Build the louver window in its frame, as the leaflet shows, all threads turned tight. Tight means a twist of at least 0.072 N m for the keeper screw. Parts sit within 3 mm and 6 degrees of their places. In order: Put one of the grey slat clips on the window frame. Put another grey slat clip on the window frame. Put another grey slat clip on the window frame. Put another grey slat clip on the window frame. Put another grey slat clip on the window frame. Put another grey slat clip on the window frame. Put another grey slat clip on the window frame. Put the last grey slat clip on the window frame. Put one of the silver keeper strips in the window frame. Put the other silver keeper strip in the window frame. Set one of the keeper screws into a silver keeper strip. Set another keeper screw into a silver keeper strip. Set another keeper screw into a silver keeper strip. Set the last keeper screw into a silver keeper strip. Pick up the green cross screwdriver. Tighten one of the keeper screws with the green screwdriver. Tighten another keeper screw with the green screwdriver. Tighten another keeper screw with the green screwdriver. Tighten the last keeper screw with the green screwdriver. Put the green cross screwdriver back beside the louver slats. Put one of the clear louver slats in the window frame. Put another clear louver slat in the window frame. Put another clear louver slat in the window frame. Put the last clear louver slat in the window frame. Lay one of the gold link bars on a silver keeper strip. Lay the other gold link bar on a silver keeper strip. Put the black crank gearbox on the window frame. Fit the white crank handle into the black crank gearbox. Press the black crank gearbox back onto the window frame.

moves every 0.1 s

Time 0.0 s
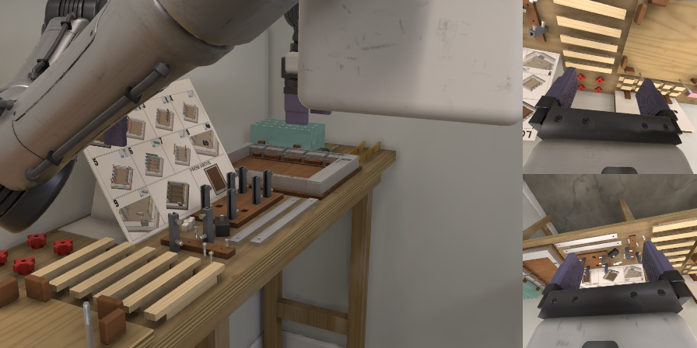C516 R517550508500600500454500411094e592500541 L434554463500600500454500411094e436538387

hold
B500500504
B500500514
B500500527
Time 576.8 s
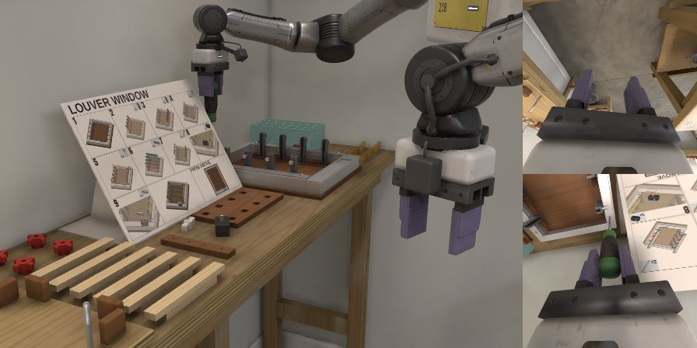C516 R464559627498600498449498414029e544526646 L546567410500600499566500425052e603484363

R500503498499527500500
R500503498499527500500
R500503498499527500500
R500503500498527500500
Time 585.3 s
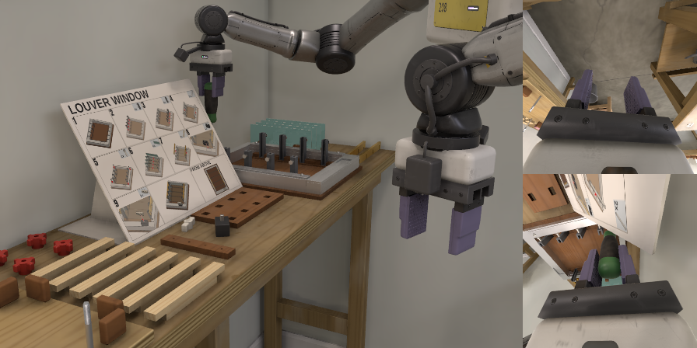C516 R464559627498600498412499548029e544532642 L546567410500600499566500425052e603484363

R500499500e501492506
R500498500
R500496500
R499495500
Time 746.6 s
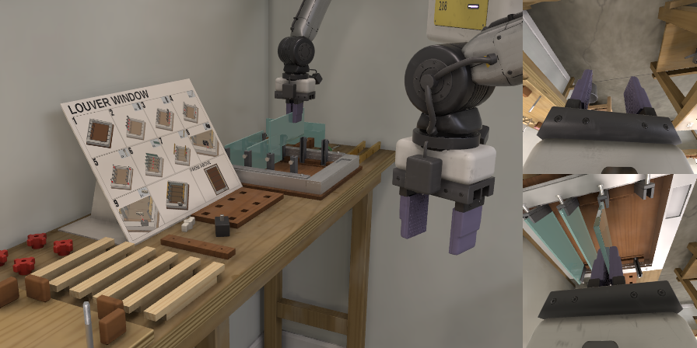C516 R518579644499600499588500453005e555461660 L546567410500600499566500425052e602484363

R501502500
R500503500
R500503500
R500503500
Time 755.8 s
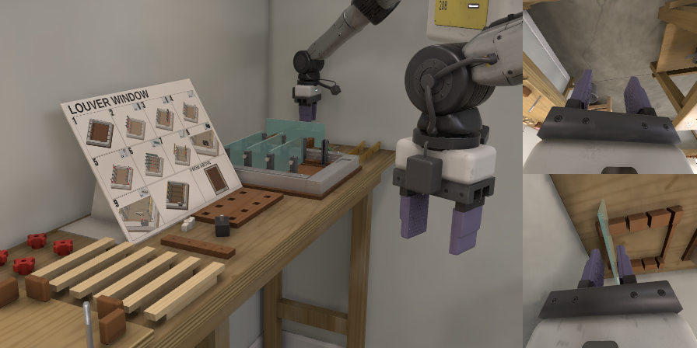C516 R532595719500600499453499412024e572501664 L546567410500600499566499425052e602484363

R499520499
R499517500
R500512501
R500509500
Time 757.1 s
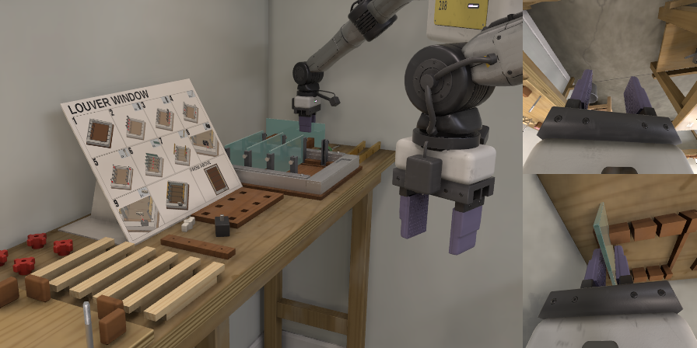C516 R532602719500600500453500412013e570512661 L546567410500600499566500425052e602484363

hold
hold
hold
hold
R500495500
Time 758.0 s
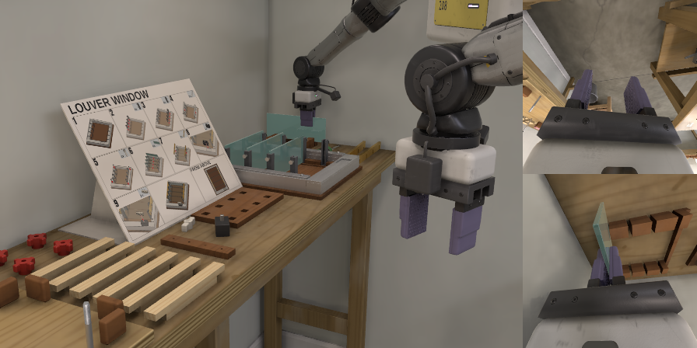C516 R532596719500600500453500412005e572505664 L546567410500600499566500425052e602484363

R499470501
R499465501
R499464499499499500500
R499467491499495500500
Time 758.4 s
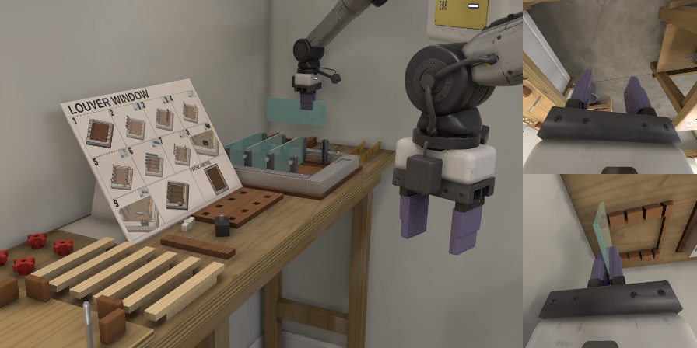C516 R532582719500600500454500411005e571487666 L546567410500600499566500425052e602484363

R499474483500491500500
R500485477500488499500
R500495473499485499500
R500499472499484500500
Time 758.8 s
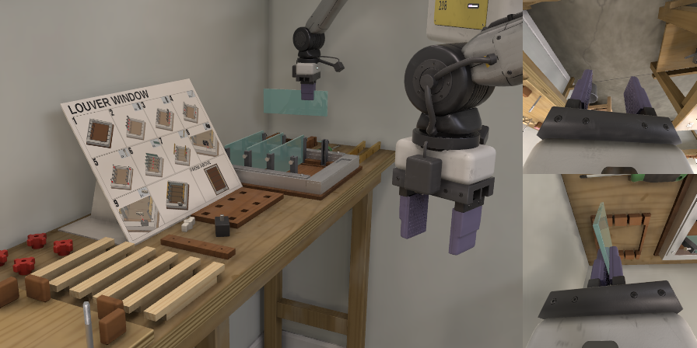C516 R532575710501600500469500405005e567471665 L546567410500600499566500425052e602484363

R500499472500485501500
R500499472500485500500e494481496
R500500471500484500500
R500500471500484500500
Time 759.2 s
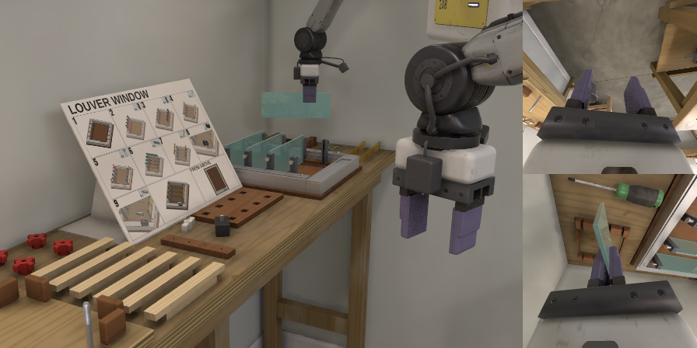C516 R532575698500600500492500400005e565462664 L546567410500600499566500425052e602484363

R500500471499485500500
R500499471500485500500
R500499472500485500500
R501498472500484500500e490487494
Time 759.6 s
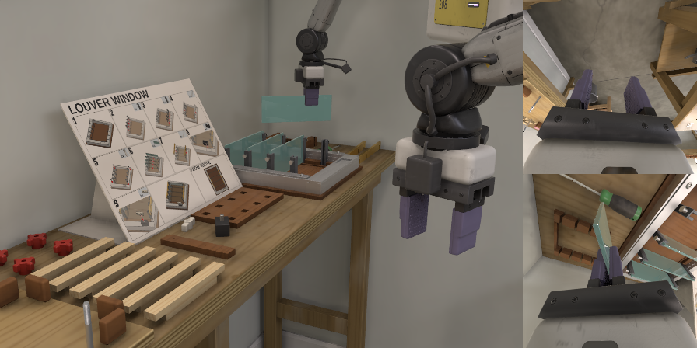C516 R532575687500600501512500401005e563457662 L546567410500600499566499425052e602484363

R501498472499484500500
R501499471499485500500
R501500471500485500500
R500500472500485500500
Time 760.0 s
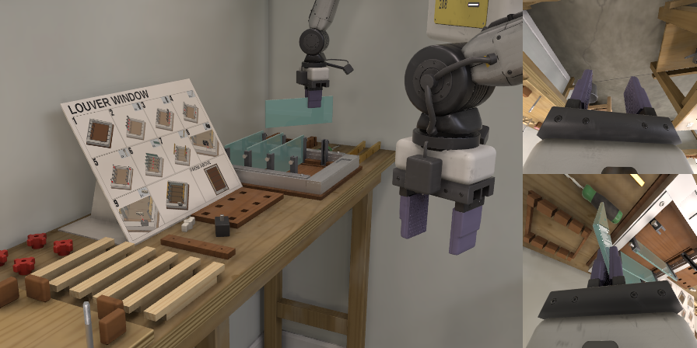C516 R533575673500600500537500407005e558452659 L546567410500600499566499425052e602484363

R499499472500484500500
R499500472500484500500
R499500472500485500500
R499500472500485500500
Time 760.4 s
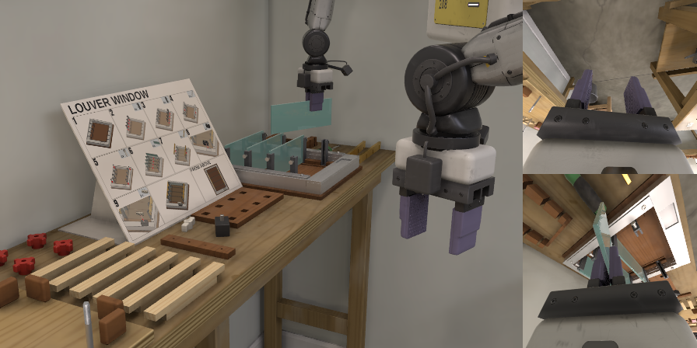C516 R532575661500600501558500418005e548449653 L546567410500600499566499425052e602484363

R499500472500485500500
R499501473499485500500e460498473
R500501473499486500500e462501472
R501500475500487500500
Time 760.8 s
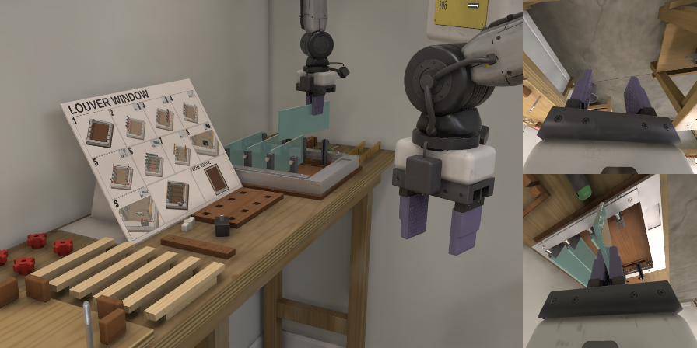C516 R532575649500600500574500433005e529448641 L546567410500600499566499425052e602484363

R500499477500488500500e469503472
R500499480499489500500e481502481
R501499483500491500500e487501486
R500500486500492500500
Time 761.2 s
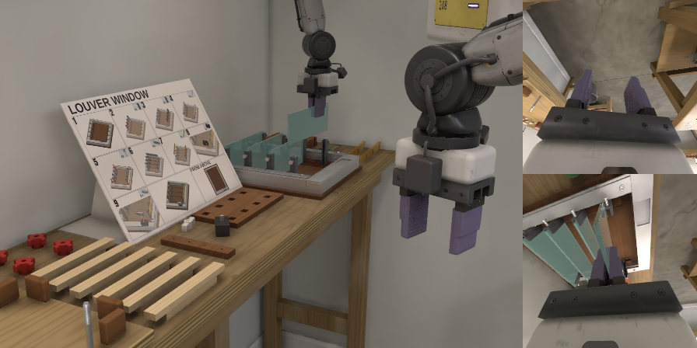C516 R532575642500600500583500445005e519449631 L546567410500600499566499425052e602484363

R499502487500493500500
R500505491500495500500e491507492
R500508494500497500500
R500508497
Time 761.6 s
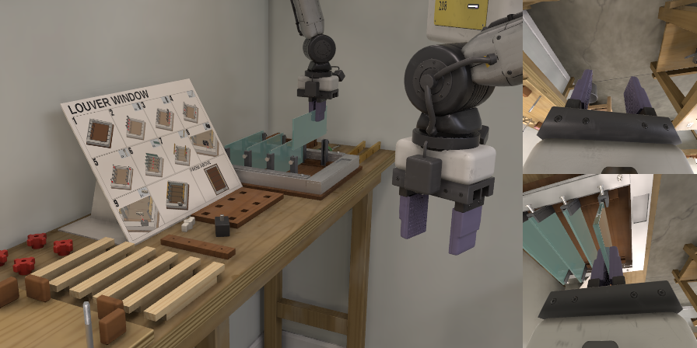C516 R532577637500600501588500453005e514452627 L546567410500600499566499425052e602484363

R499506499e501505505
R499503500
hold
hold
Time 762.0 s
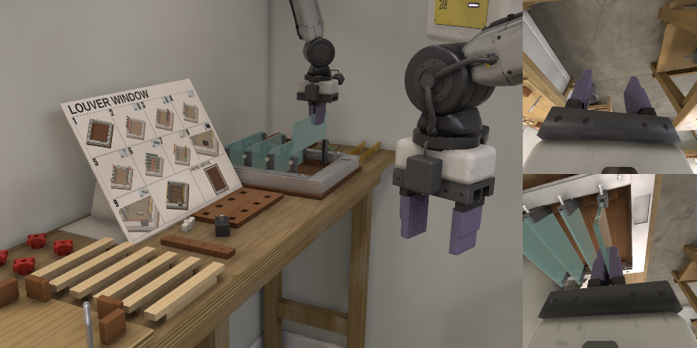C516 R532579636500600501588500453005e514453628 L546567410500600499566500425052e602484363

hold
hold
R500499500500499500500
R500500500e504499504
R500502499
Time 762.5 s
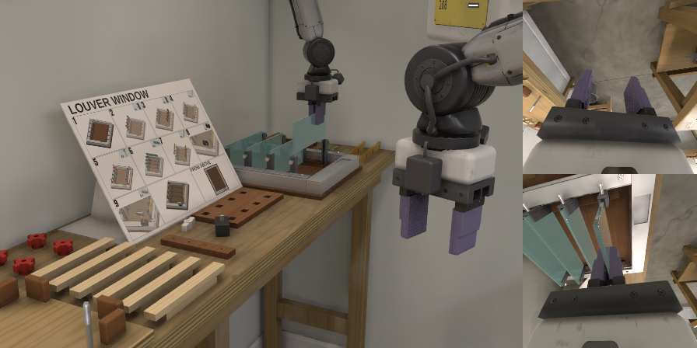C516 R532579636500600501589500454005e515453629 L546567410500600499566500425052e602484363

R500503500
R500503500
R500503500
R500503500
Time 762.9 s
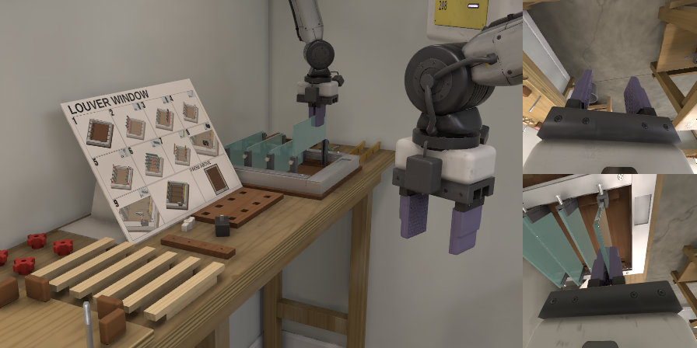C516 R532580636500600501589500454005e514454629 L546567410500600499566500425052e602484363

R500503500
R500503500e504502506
R501503500
R500503501
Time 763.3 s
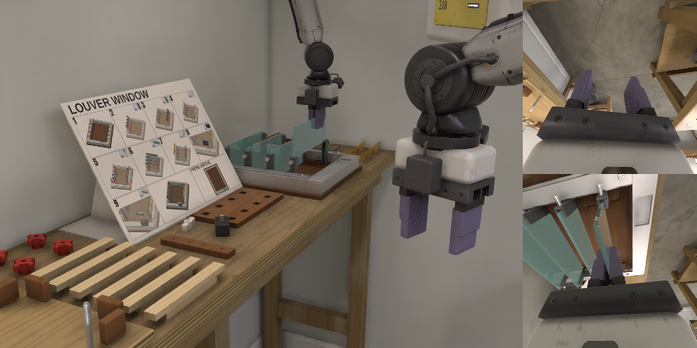C516 R532582636500600501589500454005e515456630 L546567410500600499566500425052e602484363

R500503500
R500503499
R500503499e503502504
hold
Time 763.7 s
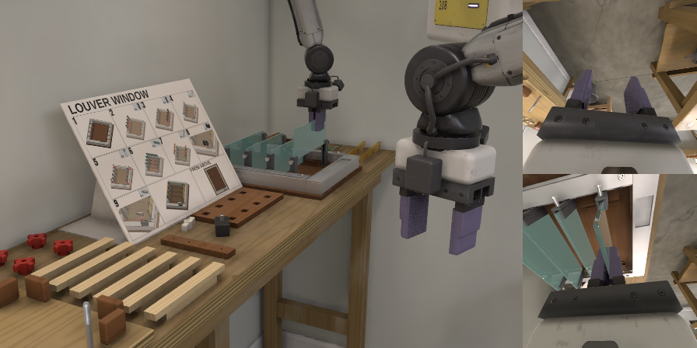C516 R532583636500600501589500454005e515457631 L546567410500600499566500425052e602484363

hold
hold
hold
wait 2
L500501500
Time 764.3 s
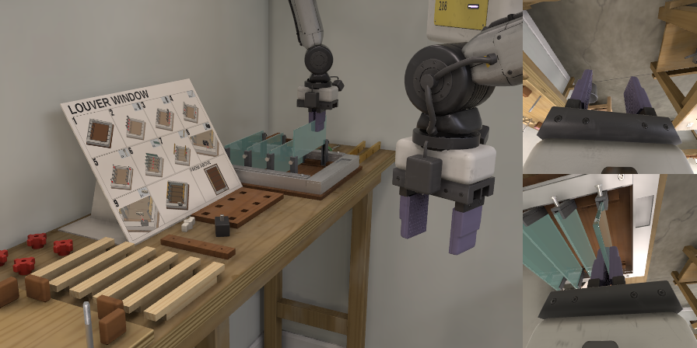C516 R532583636500600501589500454005e516457632 L546567410500600499566500425052e602484363

R500501500 L500502500
R500502501 L500503500
R500503500e500503500 L500503500e500503500
R500503500 L500503500
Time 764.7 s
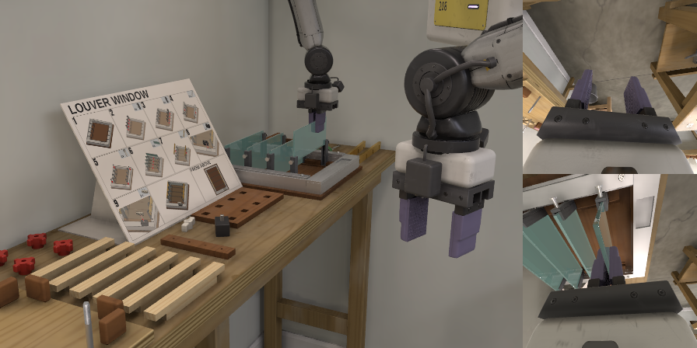C516 R532584636500600501589500454005e516458632 L546568410500600499566500425052e602485363

R500503500e501503500 L500503500e501504500
R500503500 L500503500
R500504500e501504500 L500504500e500505500
R500504500 L500504500
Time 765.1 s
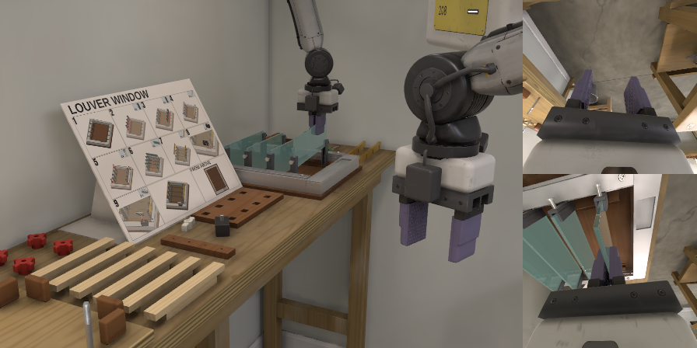C516 R532586636500600501589500454005e516460631 L546569410500600499566500425052e602487363

R500505500e500505500 L500506500e500506500
R500505500 L500505500
R500505500e501505500 L500505500e500506500
R500505500 L500505500
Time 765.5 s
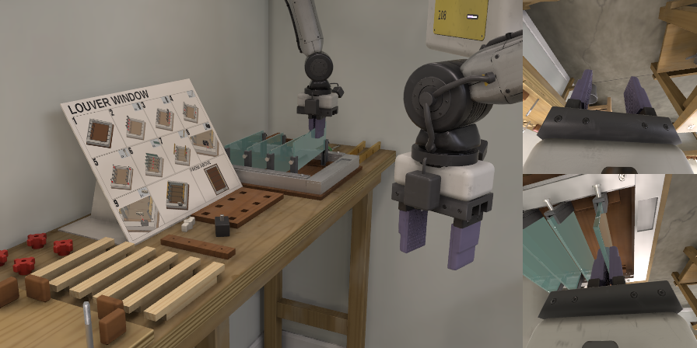C516 R532588636500600501589500454005e515462631 L546572410500600499566500425052e602489363

R500505500e501505501 L501506500e500506500
R500504500 L500505500
R500505500e501504500 L500505500e500506500
R500504501 L500504500
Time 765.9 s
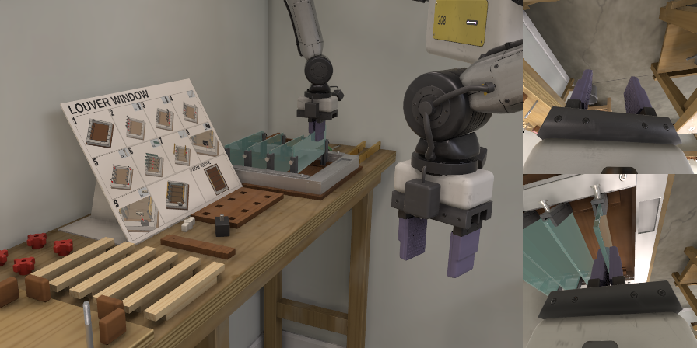C516 R532590636500600501589500454005e516464632 L546574410500600499566500425052e602491363

R500504500 L500504500
R500503500e500504500 L499504500e500504500
R500504501 L500505501
R500503501 L501503501
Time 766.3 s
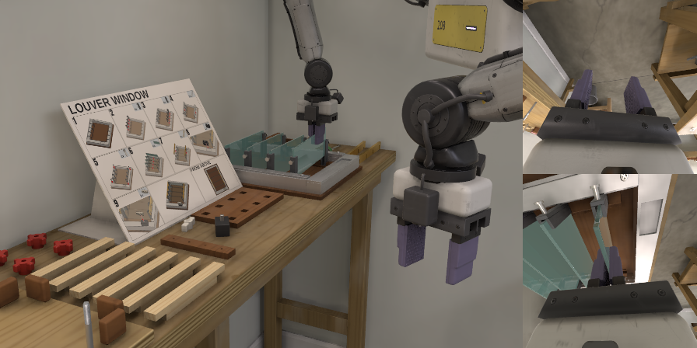C516 R532592636500600500589500454005e516466632 L546576410500600499566500425052e602493363

R500503501e500503500 L500502500e500502500
L500503500
R501501500 L500502500
hold
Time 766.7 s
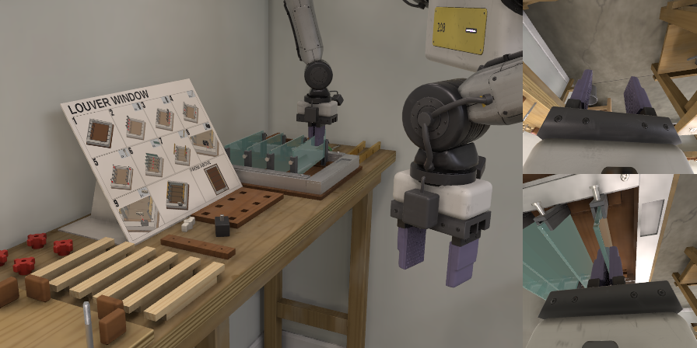C516 R532593636500600500589500454005e516467632 L546576410500600499566500425052e602494363

R500501500 L500502500
hold
R500500501
hold
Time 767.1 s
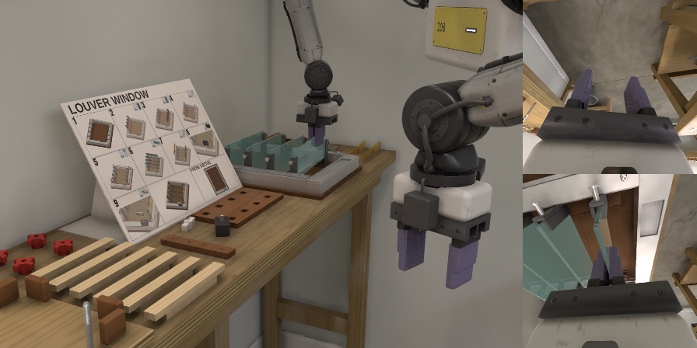C516 R532593636500600500589500454005e515467632 L546577410500600499566500425052e602494363

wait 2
R501500501
R501501502
R501503502
R501505501
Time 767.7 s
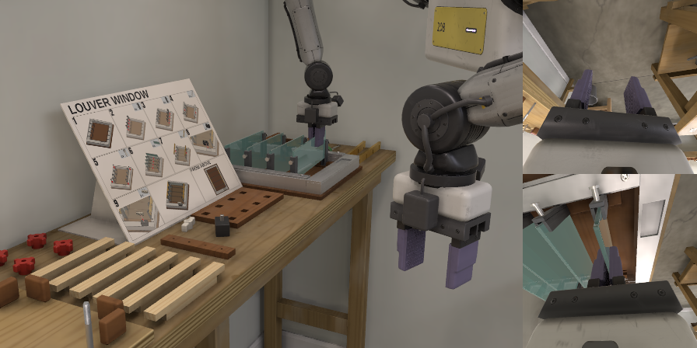C516 R532594636500600500589500454005e516467632 L546577410500600499566500425052e602494363

R501506501
R501506501
R501505501
R500499501
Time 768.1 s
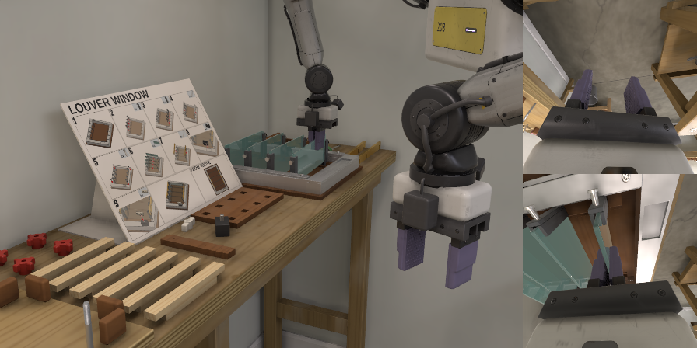C516 R532596636499600499589500454005e516470634 L546577410500600499566500425052e602494363

hold
hold
hold
hold
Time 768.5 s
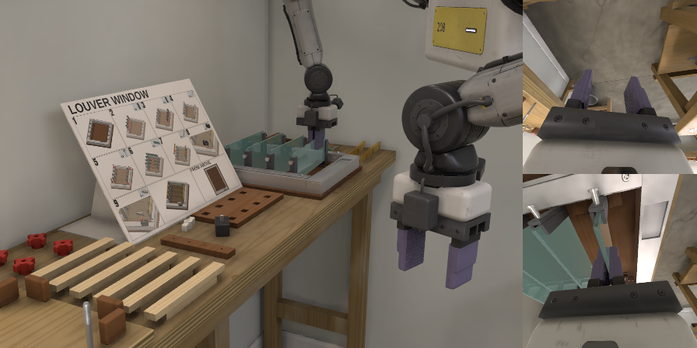C516 R532595636500600500589500454005e515469632 L546577410500600499566500425052e602494363

hold
R501500501
R501501501500500500500
R501502501499500500500
R501502501
R501502501499500500500
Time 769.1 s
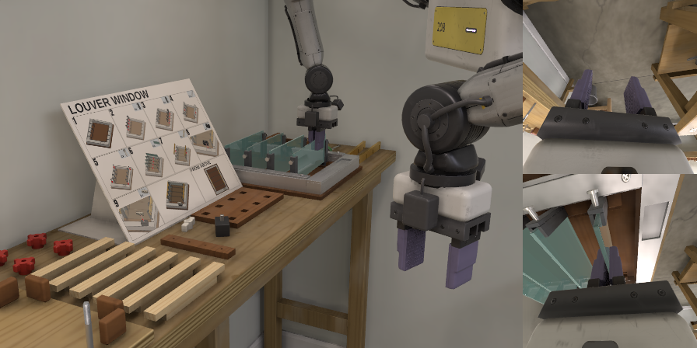C516 R532596636499600498589500454005e517469634 L546577410500600499566500425052e602494363

R501502501
R501503501499500500500
hold
R501502500500500501500
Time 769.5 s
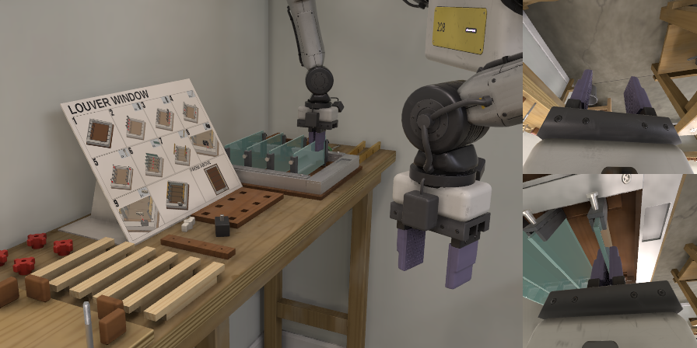C516 R532597636498600496589499454005e519470637 L546577410500600499566500425052e602494363

R500502500500500501500
R500502500
R500502500500500500500
hold
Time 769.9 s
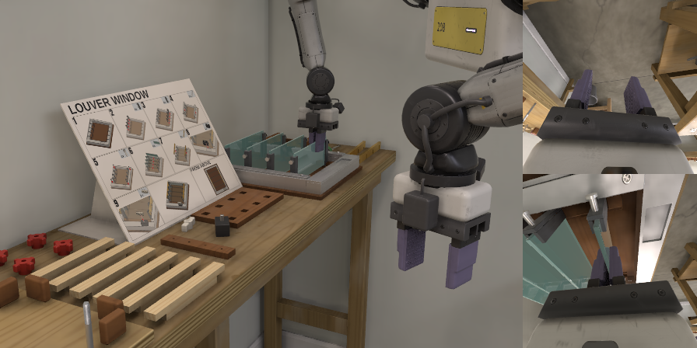C516 R533597636497600495589500453005e521471639 L546577410500600499566500425052e602494363

hold
R500500500501500499520
hold
hold
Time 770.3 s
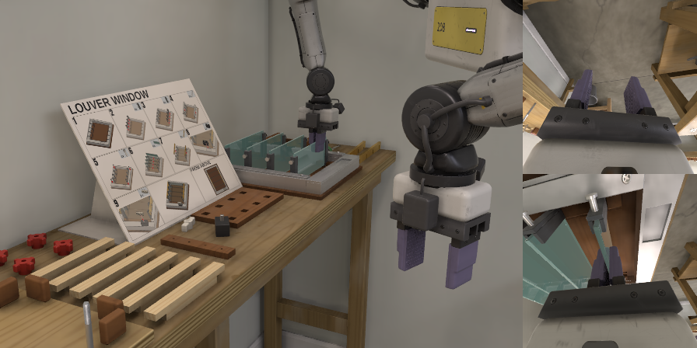C516 R533597636497600495588500453005e521471639 L546577410500600499566500425052e602494363

hold
hold
hold
hold
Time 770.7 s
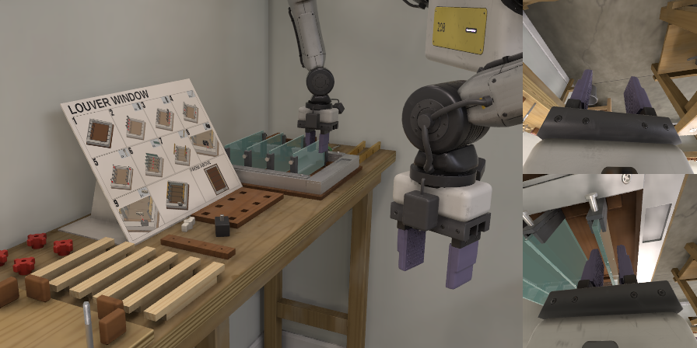C516 R532597636498600495588500453025e520471638 L546577410500600499566500425052e602494363

hold
hold
R499495500
R499488501500501500500
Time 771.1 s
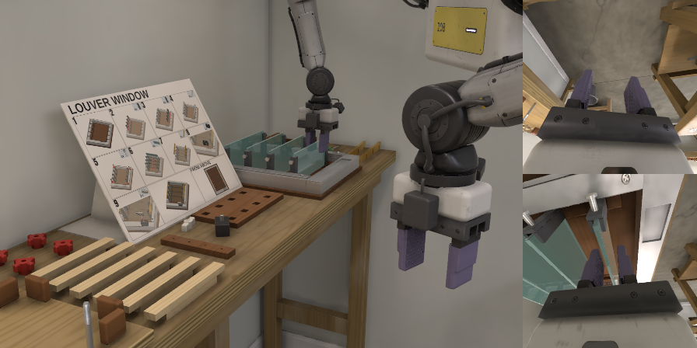C516 R532597636498600495588500453025e520470638 L546577410500600499566500425052e602494363

R499480502
R500474502500502500500
R502473503500506500500
R504476506500510500500
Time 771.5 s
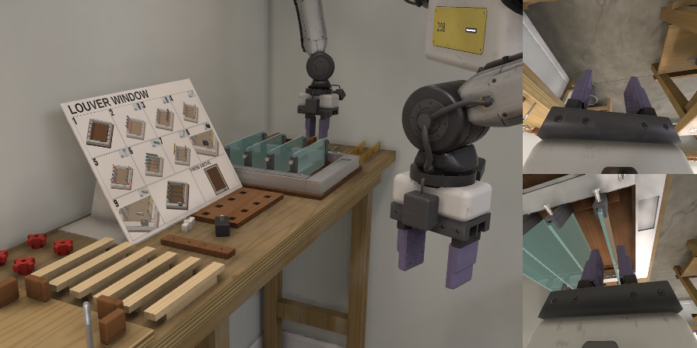C516 R532588637497600496587500451025e525459638 L546577410500600499566500425052e602494363

R506486509500514499500
R507496511499518499500
R508501512499519499500
R508501513500519500500
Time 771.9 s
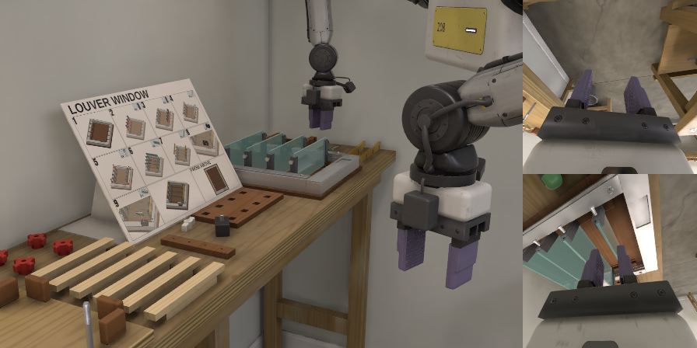C516 R536583642497600495571499430025e533455643 L546577410500600499566500425052e602494363

R508500512500519500500
R509500511500519500500
R509500511500519499500
R508501511500519499500
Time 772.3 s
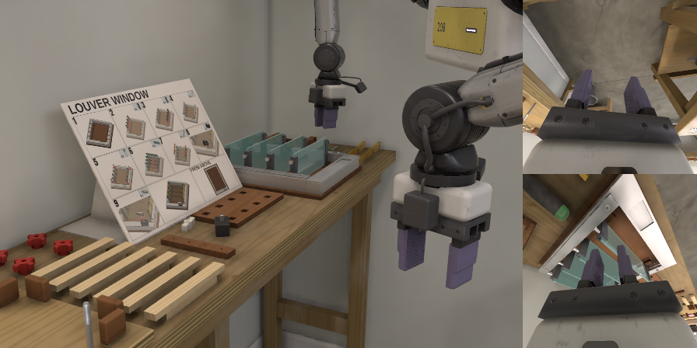C516 R539583647497600496549498413025e540455648 L546577410500600499566500425052e602494363

R508500512500519499500
R509500513500519500500
R509500513500519500500
R509500512500519499500
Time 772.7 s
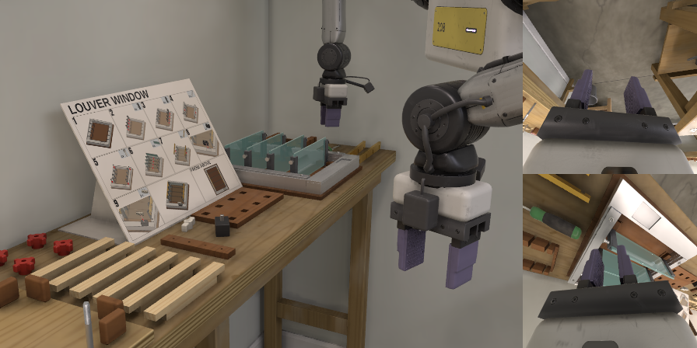C516 R543583652496600497522498403025e546455651 L546577410500600499566500425052e602494363

R508500512500520499500
R508500513500519500500
R508500512500519500500
R508500512500519499500
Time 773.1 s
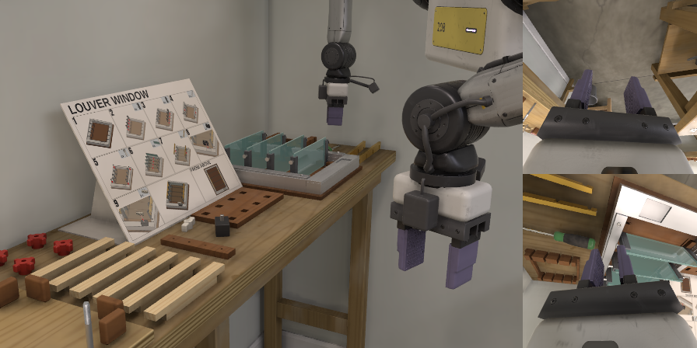C516 R546583657496600498493498400025e552456654 L546577410500600499566500425052e602494363

R508500512500519499500
R508500513499519500500
R509500512499519500500
R508500512500519500500
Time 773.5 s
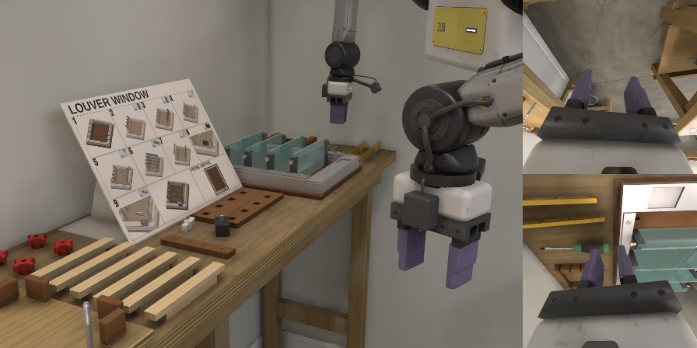C516 R550583663496600498465497406025e558456657 L546577410500600499566500425052e602494363

R508500512500519499500e513501504
R508501511500519499500
R508502511500519499500
R507504511500520500500
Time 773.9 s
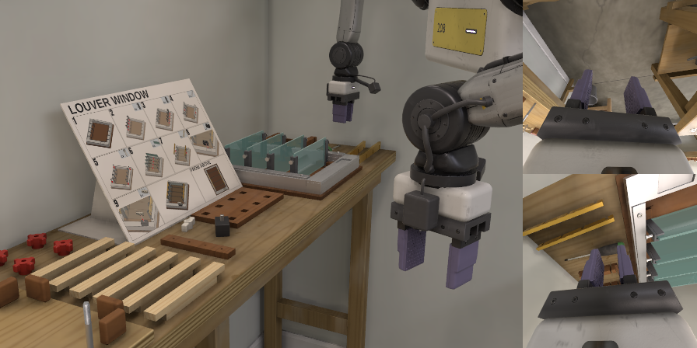C516 R553584667497600499440497420025e563457658 L546577410500600499566500425052e602494363

R506505510500519500500e510506506
R506506510500519499503
R506506510500519499500
R507506510500519500500e510508504
